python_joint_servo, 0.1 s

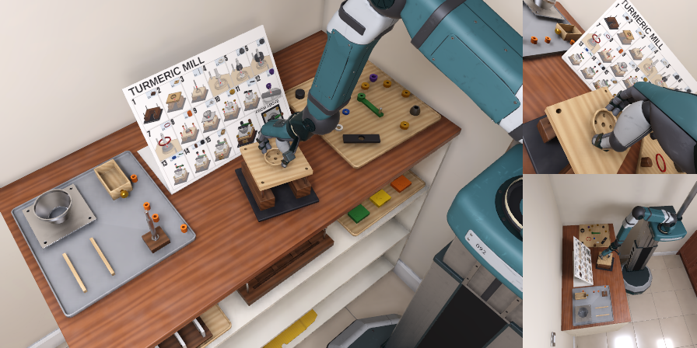R joints 85 62 107 -25 -1, 122 -536 125, -1 0 -100, 10 -100 0, 49, tips 16 16 124, 21 79 125, 4 80 125. Torso joints 980. Base. Camera 625 48 1029, -38 -49 -78, -78 63 -1
arm.servo_j([1.483, 1.075, 1.861, -0.443, -0.012])
arm.gripper.move(0.049)
arm.move_thumb(0.016, 0.016, 0.124)
arm.move_index(0.021, 0.079, 0.125)
arm.move_middle(0.004, 0.080, 0.125)
torso.move(0.980)
base.move(0.000, 0.000, 0.000)

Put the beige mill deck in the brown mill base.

arm.servo_j([1.484, 1.080, 1.857, -0.444, -0.013])
arm.gripper.move(0.034)
arm.move_thumb(0.017, 0.042, 0.118)
arm.move_index(0.020, 0.059, 0.121)
arm.move_middle(0.005, 0.071, 0.123)
